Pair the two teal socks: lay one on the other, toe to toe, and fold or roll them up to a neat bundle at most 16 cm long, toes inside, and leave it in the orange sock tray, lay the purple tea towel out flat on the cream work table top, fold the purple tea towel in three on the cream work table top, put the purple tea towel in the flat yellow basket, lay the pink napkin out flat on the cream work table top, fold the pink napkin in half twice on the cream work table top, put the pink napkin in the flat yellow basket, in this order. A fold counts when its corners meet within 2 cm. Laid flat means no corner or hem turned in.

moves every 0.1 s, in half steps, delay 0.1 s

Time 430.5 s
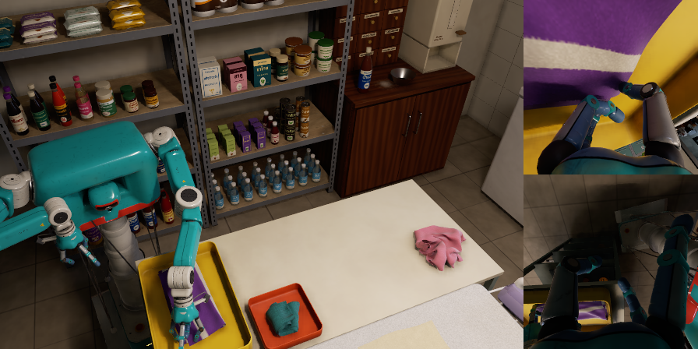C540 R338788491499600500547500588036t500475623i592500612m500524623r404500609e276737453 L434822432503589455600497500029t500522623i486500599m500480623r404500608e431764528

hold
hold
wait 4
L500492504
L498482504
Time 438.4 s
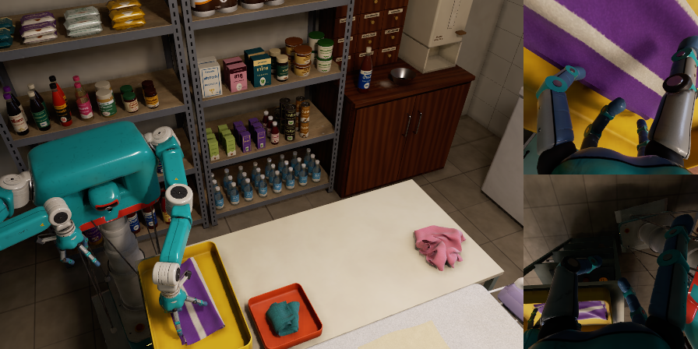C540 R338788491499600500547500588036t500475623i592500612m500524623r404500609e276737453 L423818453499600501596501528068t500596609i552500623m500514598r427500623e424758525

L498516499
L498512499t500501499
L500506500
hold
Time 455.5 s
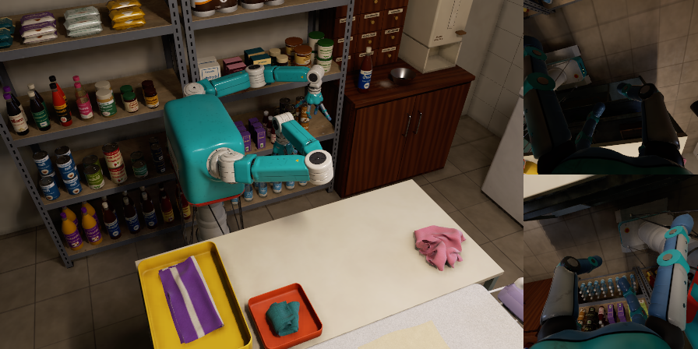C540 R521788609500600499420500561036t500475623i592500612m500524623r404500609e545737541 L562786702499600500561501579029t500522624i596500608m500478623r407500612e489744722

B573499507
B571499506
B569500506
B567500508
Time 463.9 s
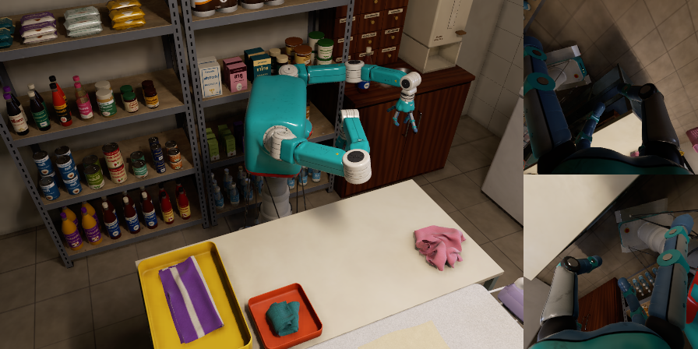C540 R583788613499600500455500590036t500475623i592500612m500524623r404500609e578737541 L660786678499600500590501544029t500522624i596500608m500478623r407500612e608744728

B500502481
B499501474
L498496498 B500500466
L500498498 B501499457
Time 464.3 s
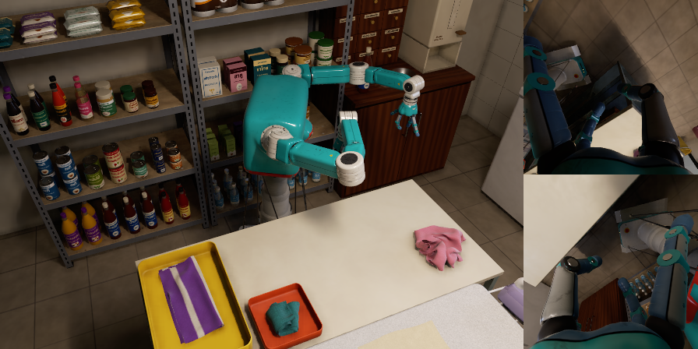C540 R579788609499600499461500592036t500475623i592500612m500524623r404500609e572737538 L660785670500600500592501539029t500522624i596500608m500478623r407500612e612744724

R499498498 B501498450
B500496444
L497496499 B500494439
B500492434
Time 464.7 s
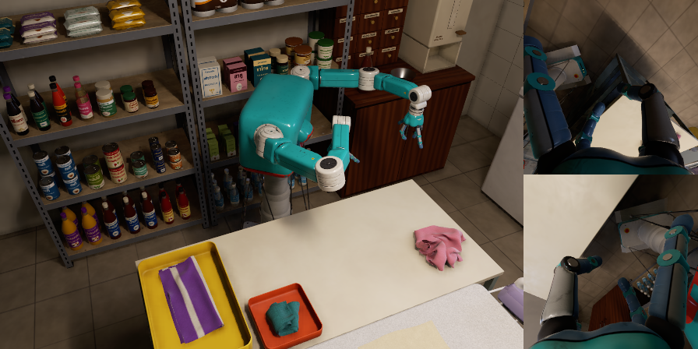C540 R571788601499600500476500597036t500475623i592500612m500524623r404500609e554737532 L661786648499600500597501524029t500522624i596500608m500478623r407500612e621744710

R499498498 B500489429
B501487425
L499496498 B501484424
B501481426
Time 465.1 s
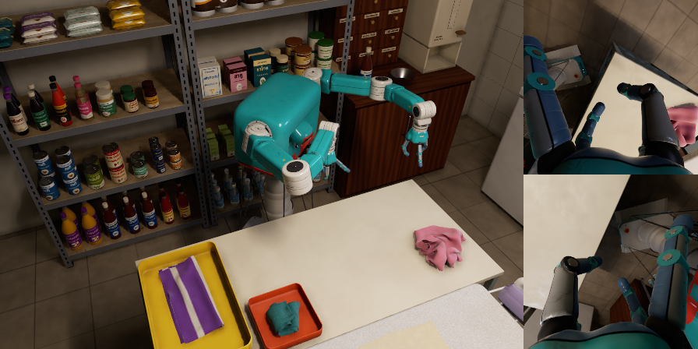C540 R557788591499600500499500600036t500475623i592500612m500524623r404500609e526737528 L655786616499600500600501501029t500522624i596500608m500478623r407500612e630744686

B501478426
B500475427
B500472429
B500470427
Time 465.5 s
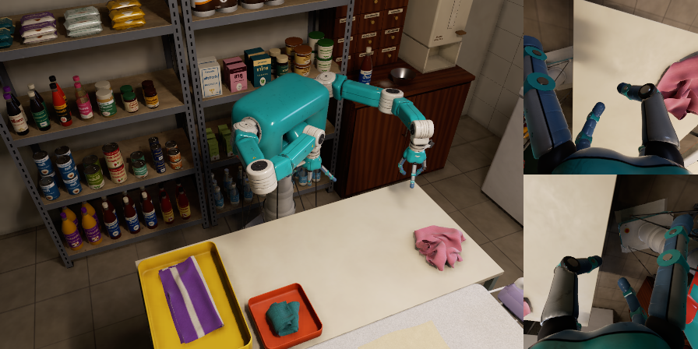C540 R542788584499600500522500597036t500475623i592500612m500524623r404500609e496737531 L643786585499600500597501477029t500522624i596500608m500478623r407500612e635744659

B500466434
B500463445
B499460450
B499457459
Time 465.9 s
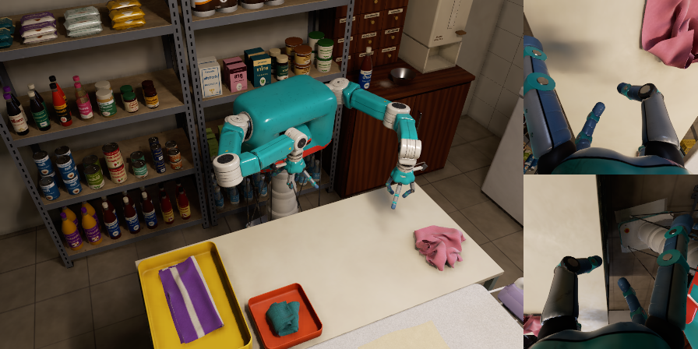C540 R525788580499600500546500589036t500475623i592500612m500524623r404500609e467737540 L624786555500600500589501454029t500522624i596500608m500478623r407500612e634744629

R500498500 B498455462
B498452468
B497450475
B497448484
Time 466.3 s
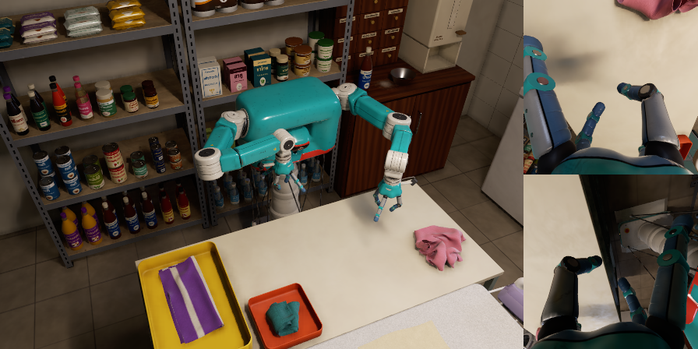C540 R514788579499600500560500580036t500475623i592500612m500524623r404500609e448737551 L607786539500600501580501440029t500522624i596500608m500478623r407500612e628744607

L505498504 B496447487
B496447485
B496447485
L498496501
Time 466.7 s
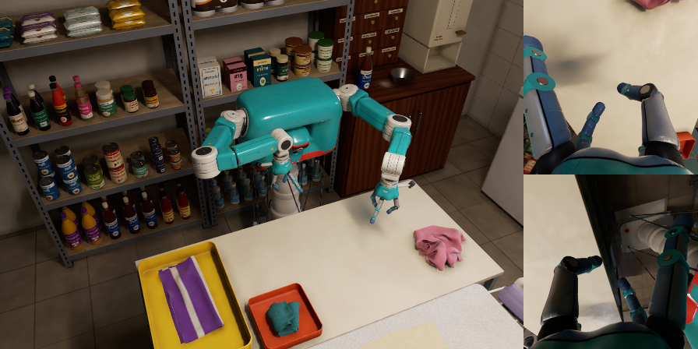C540 R514788579499600500561500580036t500475623i592500612m500524623r404500609e447737552 L606786538500600500579501439029t500522624i596500608m500478623r407500612e629744607

hold
hold
hold
hold
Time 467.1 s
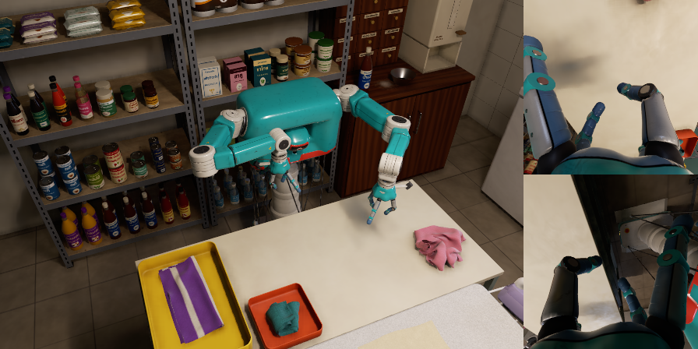C540 R512788580499600500562500578036t500475623i592500612m500524623r404500609e445737554 L604786537500600500578501438029t500522624i596500608m500478623r407500612e627744605

hold
hold
B500500500
B506500501
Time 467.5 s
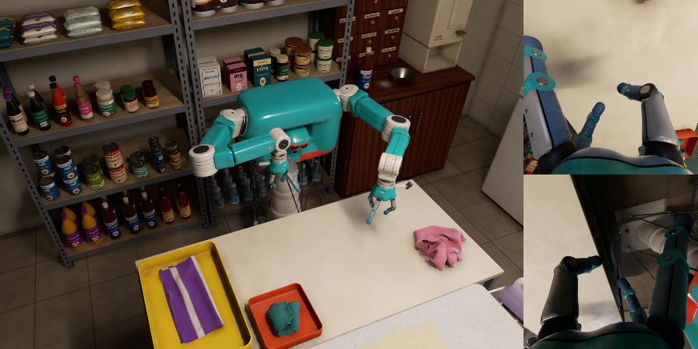C540 R512788580499600500562500578036t500475623i592500612m500524623r404500609e445737554 L604786537500600501578501438029t500522624i596500608m500478623r407500612e627744605

B519500504
B531500510
B536501522
B531502521
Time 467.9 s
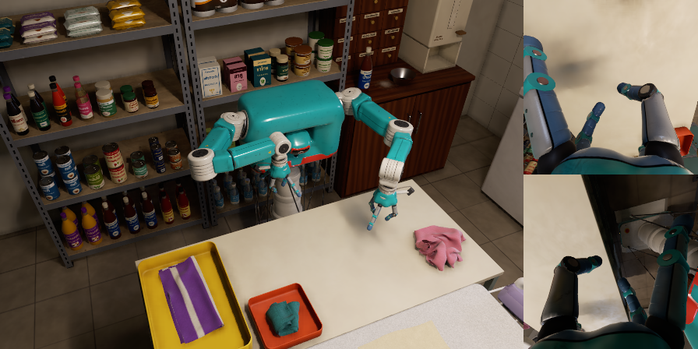C540 R515789569499600501562500578036t500475623i592500612m500524623r404500609e448737543 L607786526500600501578501437029t500522624i596500608m500478623r407500612e630744594

B517502514
hold
hold
hold
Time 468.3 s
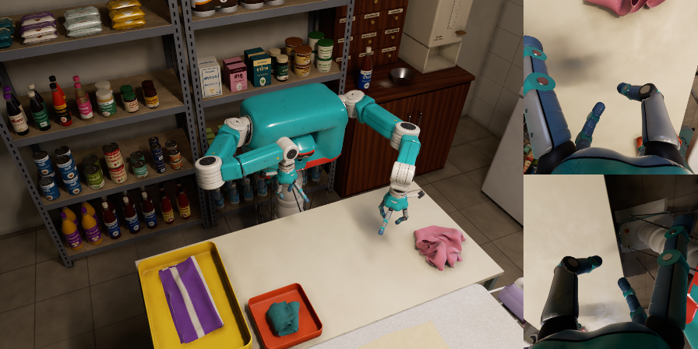C540 R518788566499600500560500580036t500475623i592500612m500524623r404500609e452737537 L611785525500600500580500440029t500522624i596500608m500478623r407500612e633744593

hold
hold
hold
L525496507500502500500 B500500500
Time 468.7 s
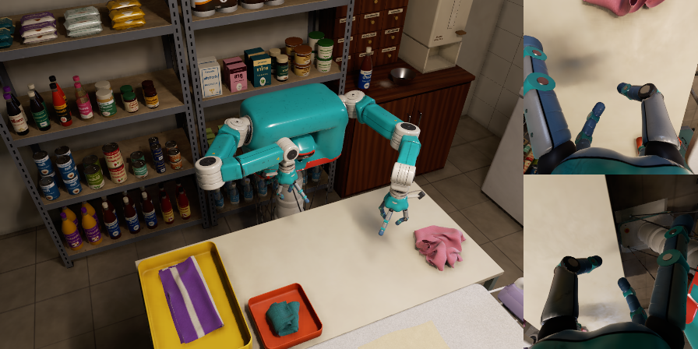C540 R518788565499600500560500580036t500475623i592500612m500524623r404500609e452737537 L612786524500600500580501440029t500522624i596500608m500478623r407500612e633744593

L554498509500504500500
L577496514500506500500
L591494518500508500500
L598496520500508500500
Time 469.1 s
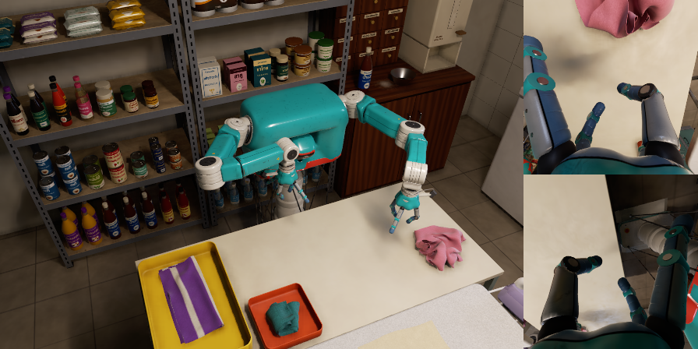C540 R518788565499600500560500580036t500475623i592500612m500524623r404500609e452737537 L627785527500600501577501436029t500522624i596500608m500478623r407500612e641743597

L600498521498508499500
L598498522498508499500
L594498521500508500500
L576496518500508500500
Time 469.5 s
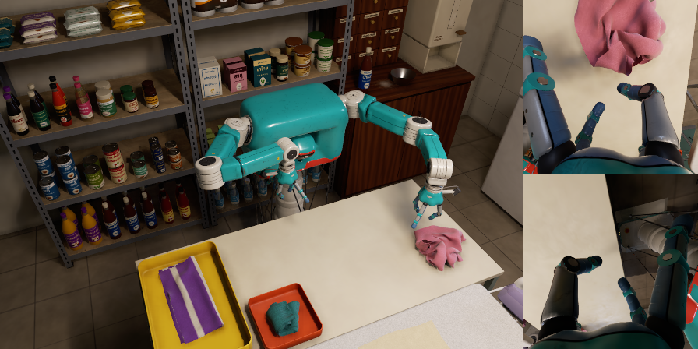C540 R519788565499600500560500580036t500475623i592500612m500524623r404500609e452737537 L646786530499600500573500432029t500522624i596500608m500478623r407500612e647743602

L552496513
L527496508501502498500
hold
hold
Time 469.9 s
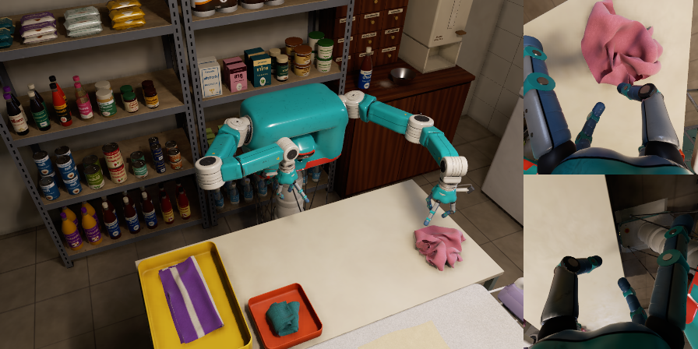C540 R519788565499600500560500580036t500475623i592500612m500524623r404500609e452737537 L656785533500600500571500430029t500522624i596500608m500478623r407500612e650743604

hold
R499498502 L501500502496508501500t500497500m500503500
L503502503493516502500t500494498i499500501m500507498r497500497
L507502504491522504500t500498500i500500501m500502500r496500497
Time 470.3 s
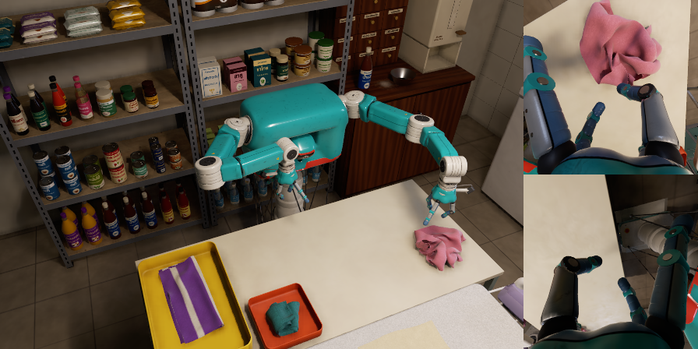C540 R518788565499600500560500580036t500475623i592500612m500524623r404500609e452737537 L656786533500600499568499427026t500520624i596500608m500480623r407500612e650743604

L508504502487530502500r498500498
L508506502485534502500m500499501
L507506504486534504500r497500497
L509506505486534504500i501500499r498500498
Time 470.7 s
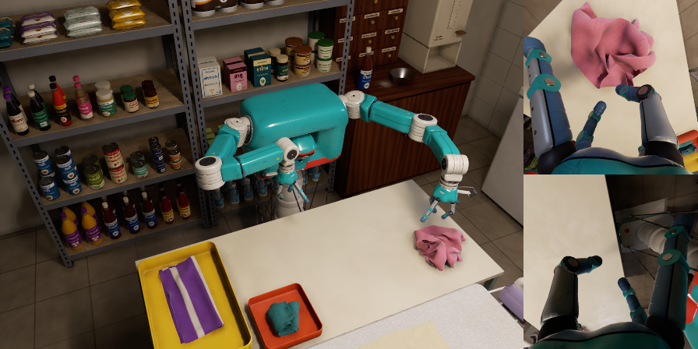C540 R518788565499600500560500580036t500475623i592500612m500524623r404500609e452737537 L658788533495599489548492412024t500519624i595500610m500481623r408500612e656746610

L508506502484534504500i502500498r498500498
L508508502484534504500
L506508502486534504500
L505508504486534504500
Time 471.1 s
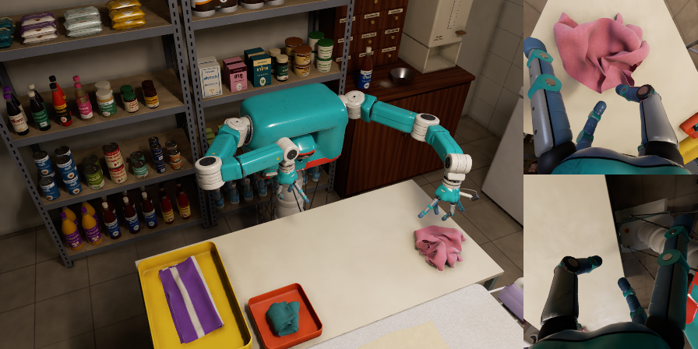C540 R518788565499600500560500580036t500475623i592500612m500524623r404500609e452737537 L659790533488597480524483404024t500519624i595500610m500481623r410500614e660748615

L505510504486534504500
L507508504484534504500
L507510504484534504500
L505510504485534502500
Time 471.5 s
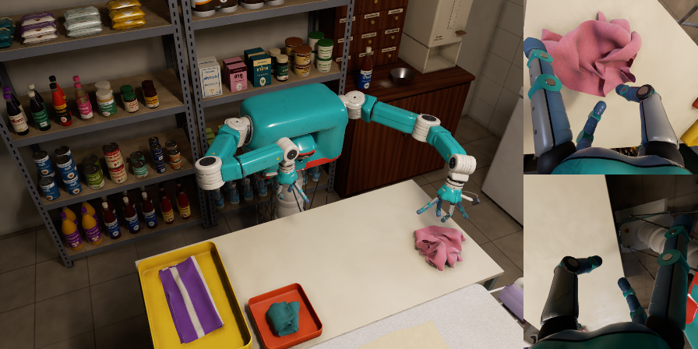C540 R518788565499600500560500580036t500475623i592500612m500524623r404500609e452737537 L661793533479594474499473404024t500519624i595500610m500481623r410500614e662752618

L504510501485534502500
L501508502484532499500
L501510502480530496500
L503510503478530496500
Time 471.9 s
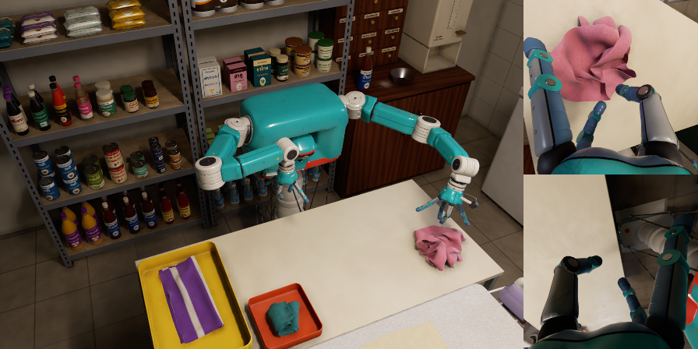C540 R518788565499600500560500580036t500475623i592500612m500524623r404500609e452737537 L661795533473591468476461411024t500519624i595500610m500481623r410500614e664755621

L503512503478530496500
L502516501480530496500
L502514501480528496500
L503514503478528496500
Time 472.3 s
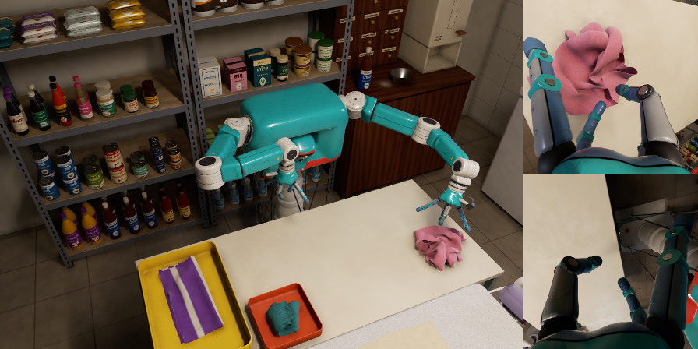C540 R518789565499600500560500580036t500475623i592500612m500524623r404500609e452737537 L662799533468587462459451423024t500519624i595500610m500481623r410500614e665759624

L503512505478530496500
L503514503478530496500
L500514500478530496500
L500514500480528496500
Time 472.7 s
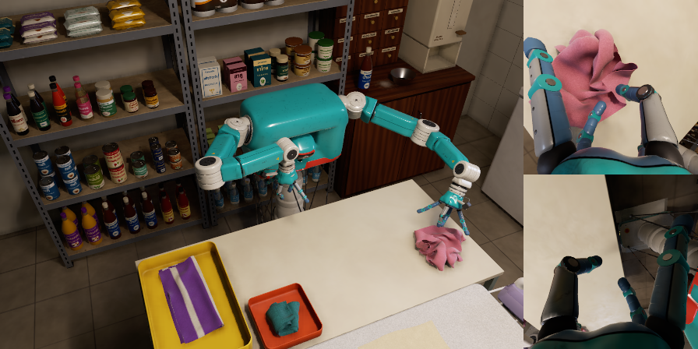C540 R518789565499600500560500580036t500475623i592500612m500524623r404500609e452737537 L662803533460580455440441446023t500519624i595500610m500481623r410500614e666764627

L500512500482524497500
L499510502486520498500
L501506502490514499500
L499502502494508498500
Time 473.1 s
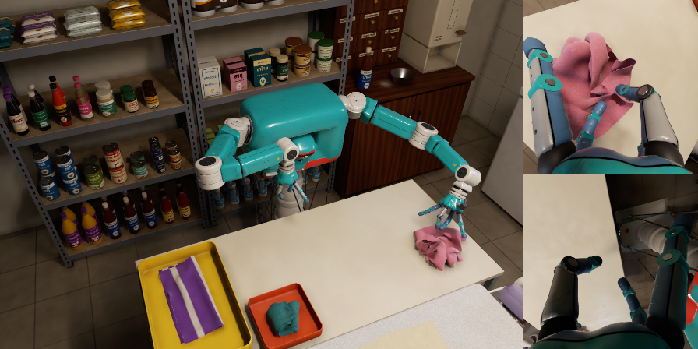C540 R518789565499600500560500580036t500475623i592500612m500524623r404500609e452737537 L663806533455576453432437463023t500519624i595500610m500481623r410500614e665768627

L499498502498502499500
hold
hold
hold
hold
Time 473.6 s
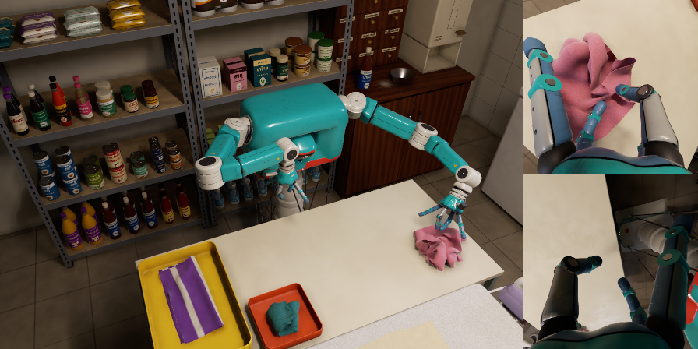C540 R518789565499600500560500580036t500475623i592500612m500524623r404500609e452737537 L663806533454576453432436464023t500519624i595500610m500481623r410500614e665768627

hold
L499494502
hold
hold
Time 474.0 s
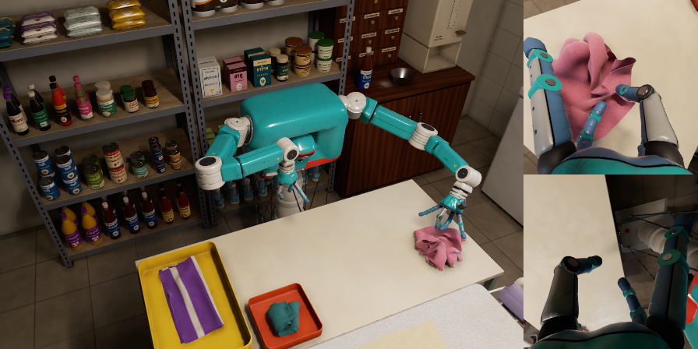C540 R518789565499600500560500580036t500475623i592500612m500524623r404500609e452737537 L663806533454576453432436464023t500519624i595500610m500481623r410500614e665768627

hold
L499502498
L498508493
L493514490
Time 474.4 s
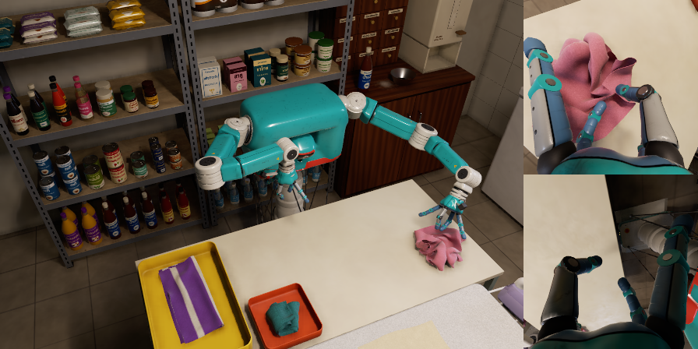C540 R518789565499600500560500580036t500475623i592500612m500524623r404500609e452737537 L662807532454576453432436464023t500519624i595500610m500481623r410500614e664768626

L491516489
L491518489
L491516489
L489514488
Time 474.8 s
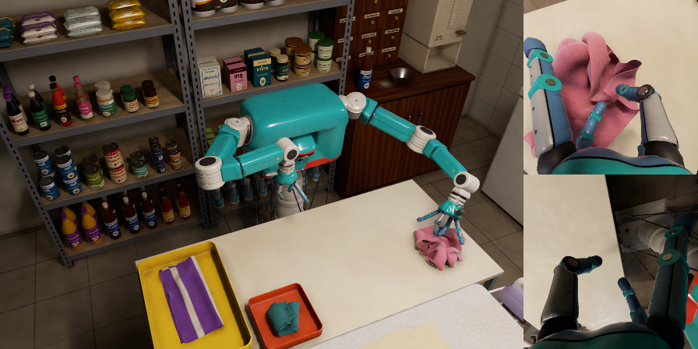C540 R518789565499600500560500580036t500475623i592500612m500524623r404500609e452737537 L661812529454576453432436464023t500519624i595500610m500481623r410500614e662770623

L485512487
L488508492
L491502495
hold
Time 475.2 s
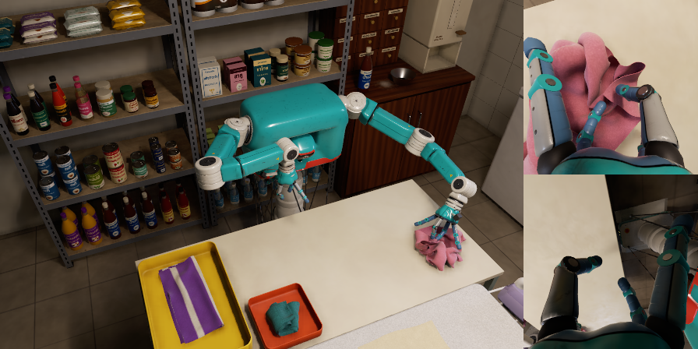C540 R518789565499600500560500580036t500475623i592500612m500524623r404500609e452737537 L658814527454576453432436464023t500519624i595500610m500481623r410500614e661771621

hold
L499498502
hold
hold
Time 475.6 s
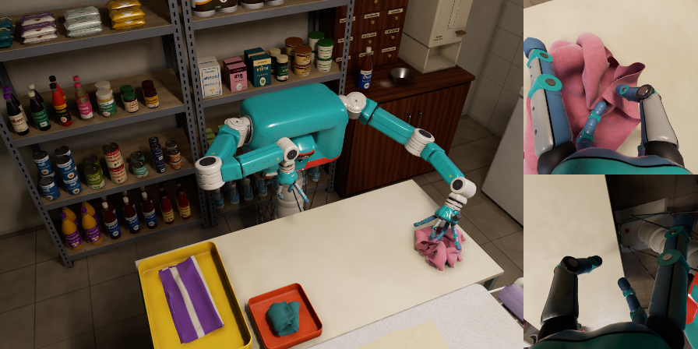C540 R518789565499600500560500580036t500475623i592500612m500524623r404500609e452737537 L658814527454576453432436464023t500519624i595500610m500481623r410500614e661771621

hold
L496496499
L491496495
L489496495
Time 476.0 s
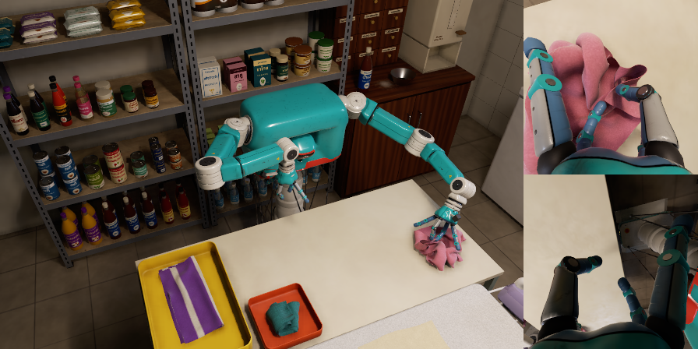C540 R518789565499600500560500580036t500475623i592500612m500524623r404500609e452737537 L657814526454576453432436464023t500519624i595500610m500481623r410500614e660771620

L489496495
hold
hold
hold
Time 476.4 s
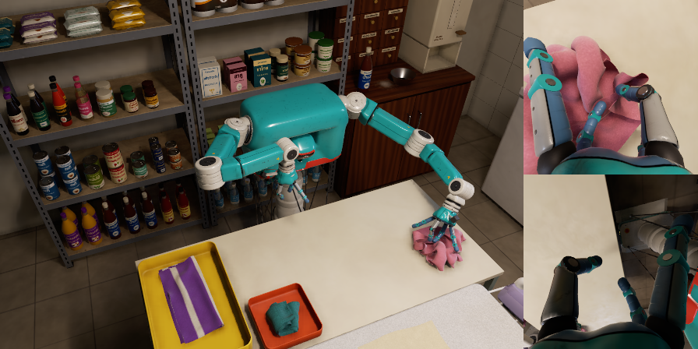C540 R518789565499600500560500580036t500475623i592500612m500524623r404500609e452737537 L656815525454576453432436464024t500519624i595500610m500481623r410500614e660772620

Lt500497500m500502500r494500495
Lt500494500m500505500
Lm500505500
Lt500494500m500506500
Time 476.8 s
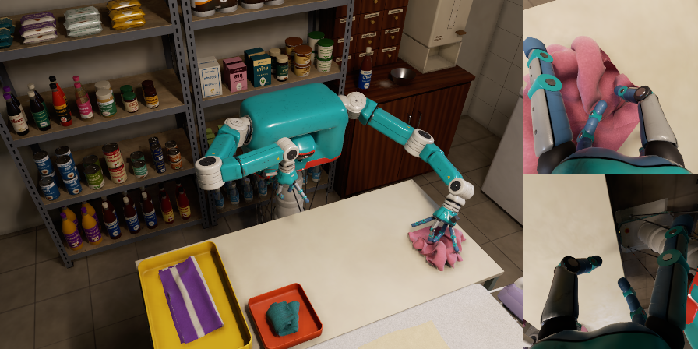C540 R518789565499600500560500580036t500475623i592500612m500524623r404500609e452737537 L656815525454576453432436464017t500515624i595500610m500484623r406500610e660771620

Lt500494500m500506500
Lt500494500m500506500
Lt500494499m500506499
Lt500494499m500506499
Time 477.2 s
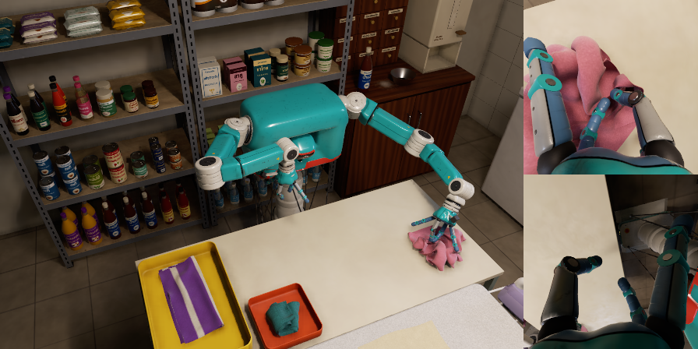C540 R518789565499600500560500580036t500475623i592500612m500524623r404500609e452737537 L656815525454576453432436464004t500508624i595500610m500490624r404500609e660771620

Lt500495500m500506500
Lt500495500m500506501
Lt500494499m500507501
Lt500496498m500509499
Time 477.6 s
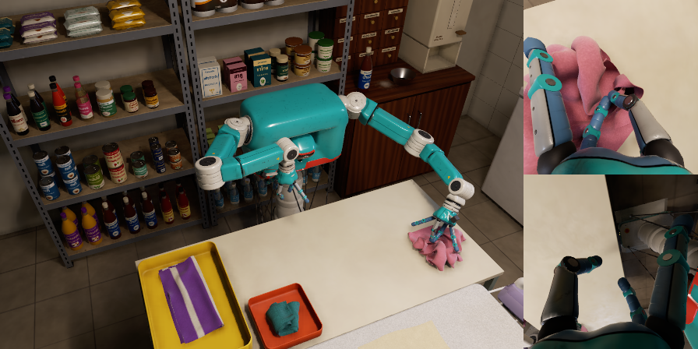C540 R518789565499600500560500580036t500475623i592500612m500524623r404500609e452737537 L656815525454576453432436464000t500504625i595500610m500493626r404500609e660771620

Lt500492495i500500499m500514493r501500501
Lt500486492i498500502m500522488r503500503
Lt500482489i495500504m500526483r506500505
Li495500504r507500505
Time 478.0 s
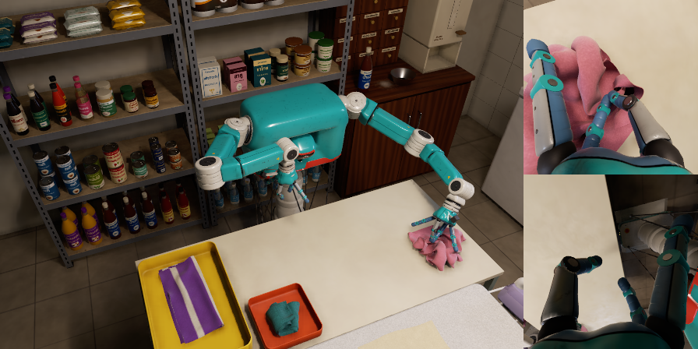C540 R518789565499600500560500580036t500475623i592500612m500524623r404500609e452737537 L656815525454576453432436464000t500503624i592500612m500495627r406500610e660771620

Li495500504r506500504
Li495500503r505500504
Lr506500504
L499492502i497500502
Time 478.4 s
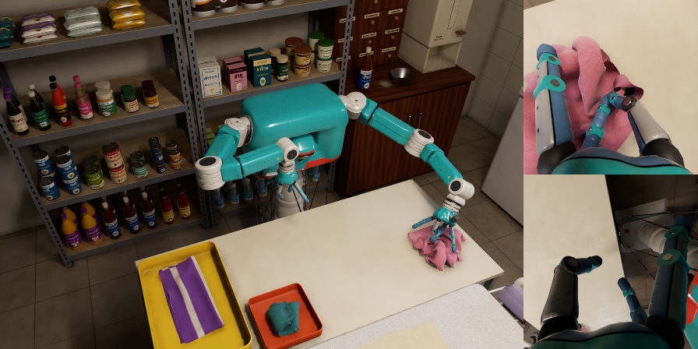C540 R518789565499600500560500580036t500475623i592500612m500524623r404500609e452737537 L656815525454576453432436464000t500502624i586500617m500495627r413500616e660771620

L501484504i495500503
L503474505i495500503r504500502
L503468505i497500502r504500502
L500466506i497500501r504500502
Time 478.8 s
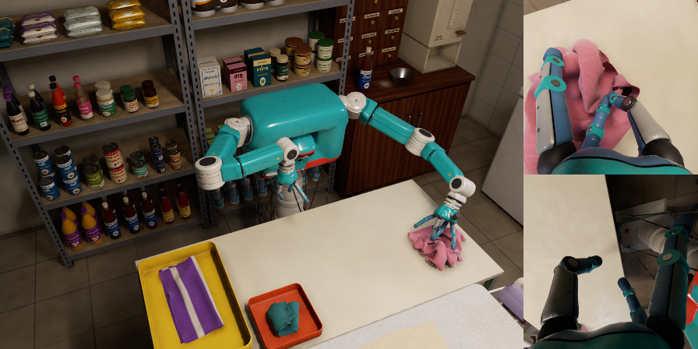C540 R518788565499600500560500580036t500475623i592500612m500524623r404500609e452737537 L656811526454576453432437464000t500502624i581500619m500495627r419500619e661770620

L498468506i498500501r504500502
L498474506
L499484504t500501499i503500498m500502496r496500498
Li509500494r490500494
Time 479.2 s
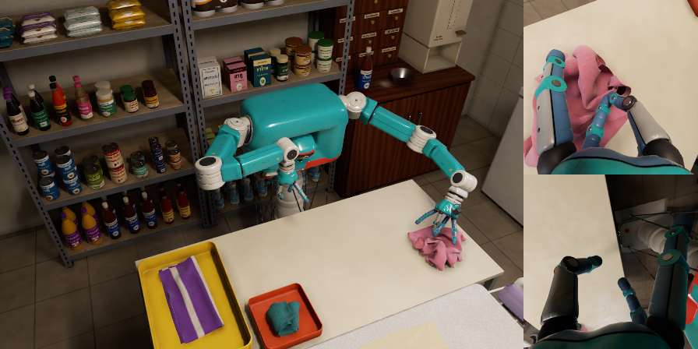C540 R518789565499600500560500580036t500475623i592500612m500524623r404500609e452737537 L656806527454576453432437464000t500503624i580500620m500495627r422500621e662768622

Lt500500499i512500492r487500492
Lt500492496m500512492r490500493
Lt500490494i502500499m500517490r497500498
Lt500490494i496500503m500517490r503500502
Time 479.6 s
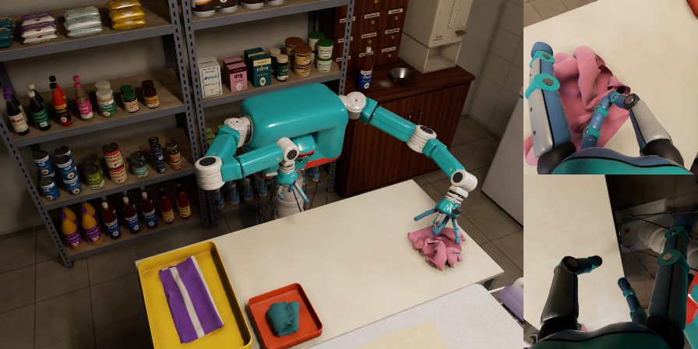C540 R518789565499600500560500580036t500475623i592500612m500524623r404500609e452737537 L656806527454576453432436464000t500503623i590500613m500494624r410500614e662768622

Li495500504m500516491r505500504
Li496500503m500517490r505500503
Lt500492495i498500501m500516490r503500502
Li500500499
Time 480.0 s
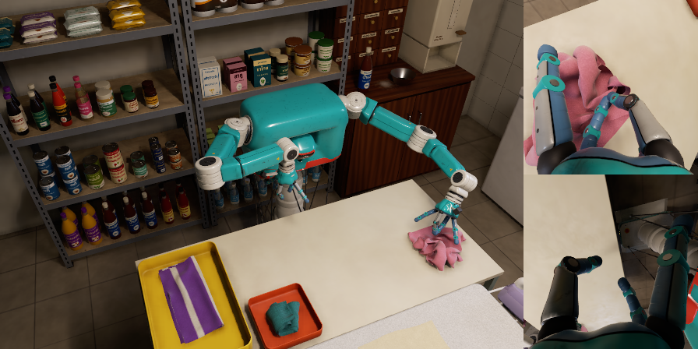C540 R518789565499600500560500580036t500475623i592500612m500524623r404500609e452737537 L656806527454576453432436464000t500502623i586500617m500494625r415500617e662768622

L499494504502498501500t500494496i502500499m500513492r499500499
L498492506506492500500t500506499i506500496m500500496r495500497
L498490506511484499500t500520501i509500494m500484499r490500493
L496488507517478499500t500522501i505500496m500477500r490500492
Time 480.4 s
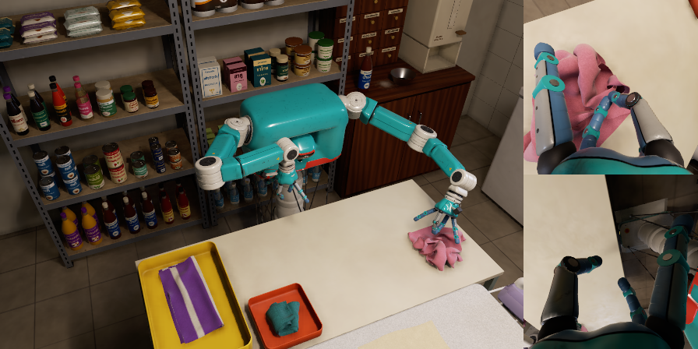C540 R518789565499600500560500580036t500475623i592500612m500524623r404500609e452737537 L656805527456577454433438459000t500506622i590500614m500494623r412500615e663767622

L495486509521474500500t500519500m500479501r494500495
L493488510523472500500i503500497r497500497
L495490511523472500500i503500497r497500497
L495490511523472500500i503500497
